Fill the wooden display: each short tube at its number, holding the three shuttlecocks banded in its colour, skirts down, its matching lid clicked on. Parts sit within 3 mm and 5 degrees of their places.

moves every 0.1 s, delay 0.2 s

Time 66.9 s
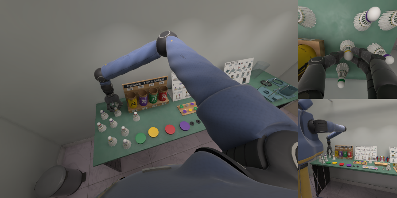C548 R422683386499600500404499471018t500479676i515520678m485520678e520551390

R500472500
R499466499
R499458498
R500451497e504470498
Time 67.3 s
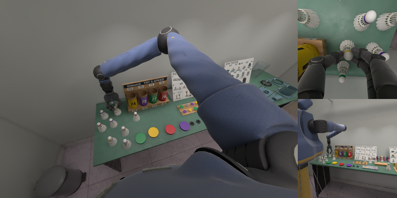C548 R422673386499600500404499470018t500479676i515520678m485520678e522544390

R501448498
R501448499
R501448502
R502449502e505466494
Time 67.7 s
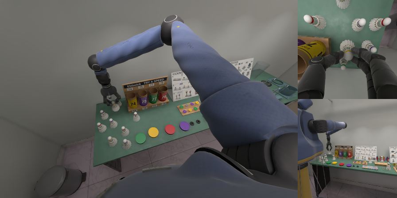C548 R422656385499600501404499470018t500479676i515520678m485520678e525531389

R510451505e509452490
R520456509e516445487
R531468515e525455489
R538480520e533474495
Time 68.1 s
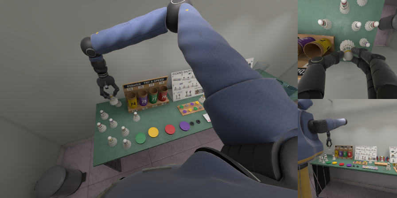C548 R427633388499600501404499471018t500479676i515520678m485520678e531512385

R543493523e538493501
R544499524e539501503
R540501521e534502502
R532499515
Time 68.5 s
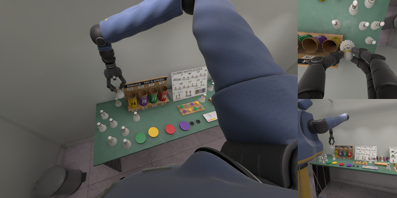C548 R444629397499600500404499471018t500479676i515520678m485520678e546505384

R524501510
R519505508
R512509505
R507511503
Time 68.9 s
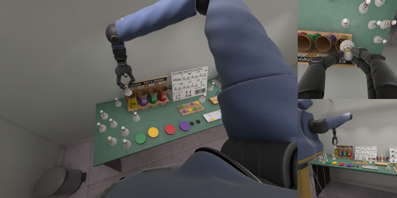C548 R454630402499600500404499470018t500479676i515520678m485520678e556506384

R503509500
R501507499
R500503498
R500501498
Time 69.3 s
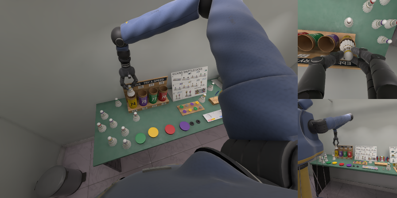C548 R458634404499600500404499471018t500479676i515520678m485520678e558508385

hold
hold
R499502499
R498506499
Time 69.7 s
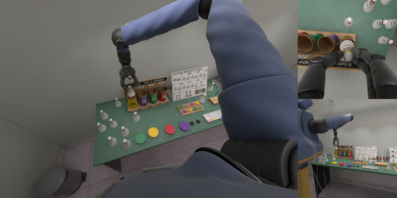C548 R458635404499600500404499470018t500479676i515520678m485520678e558509385

R498510499e495506502
R498512499
R499516498
R500519498
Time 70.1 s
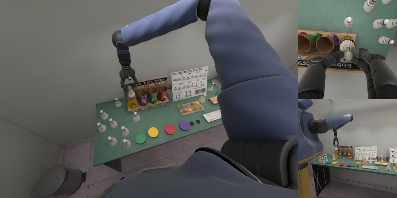C548 R457638404500600500404500471018t500479676i515520678m485520678e556510386

R500521499
R500521499
R500518499
R499514499
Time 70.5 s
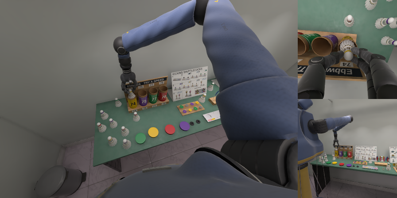C548 R457647404500600500404500471018t500479676i515520678m485520678e555516388

R499510499e496507502
R500508498
R500506498
R500505498
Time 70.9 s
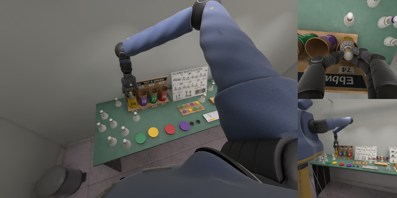C548 R458654404500600500404500470018t500479676i515520678m485520678e554519389

hold
hold
hold
Rt500503499i500497499m500497499
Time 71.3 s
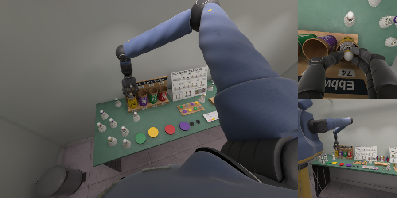C548 R458655404499600500404499471018t500479676i515520678m485520678e555520389

Rt500501500i500499500m500499500
Rt500499500i500501500m500501500
Rt500498500i500502500m500502500
Rt500497500i500504500m500504500
Rt500496500i500504500m500504500
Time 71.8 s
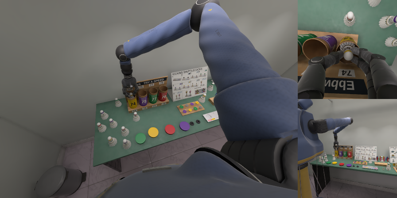C548 R458655404499600500404499471021t500478677i515522678m485522678e555520389

hold
hold
hold
hold
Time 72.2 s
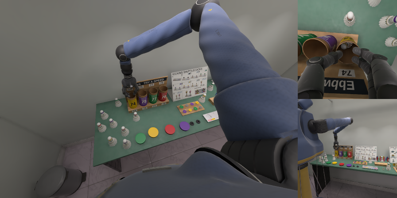C548 R458655404499600500404499471028t500474677i515525678m485525678e555520389

hold
hold
R499490498
R498482495
R494479485
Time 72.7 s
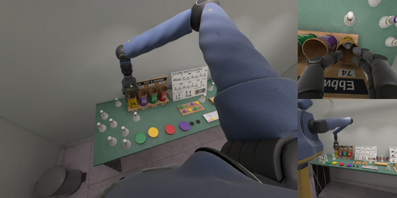C548 R458655404499600500404499471029t500474677i515525678m485525678e555520389

R490485473t500496500i500503500m500503500
R484492461t500492500i500508500m500508500e485495499
R480500453e478499500
R478505449
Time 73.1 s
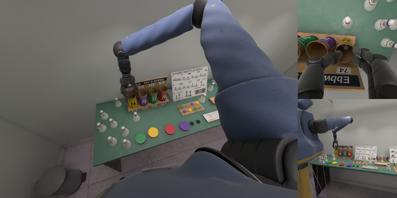C548 R455648397499600500404499471032t500472677i515526678m485526678e552516388

R478508448
R479507450
R480505450e471506499
R481505448e469505498
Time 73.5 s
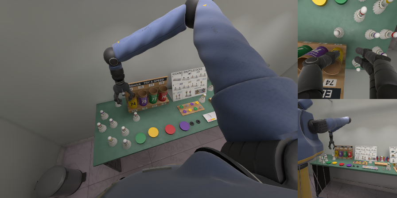C548 R446651376500600501404500471044t500466677i515533678m485533679e542518389

R481505446e467507498
R481506447e465509497
R480506447
R480507447
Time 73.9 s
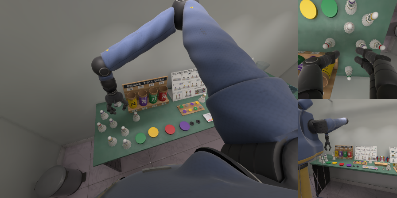C548 R437654352500600501404500471044t500466677i515533678m485533679e527520388

R480508448
R481514450e457515491
R482520453
R486528464
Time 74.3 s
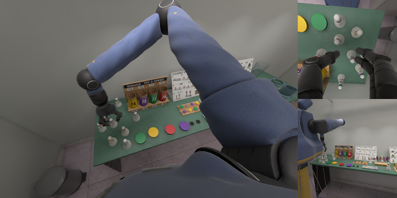C548 R430657334500600500404500471044t500466677i515533678m485533679e509525385

R492534476
R497533488500500500500
R499528496e493522500
R500522499e498517501
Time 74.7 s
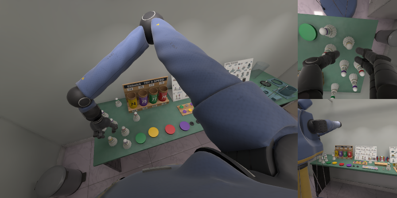C548 R425670321500600500404500471044t500466677i515533678m485533679e498536383

R500518499e499515501
R499515498e499513501
R499512499
R500509499
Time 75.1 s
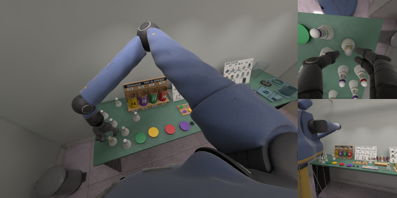C548 R425680320500600500404500471044t500466677i515533678m485533679e496542383

R500506499
hold
R499501498
hold
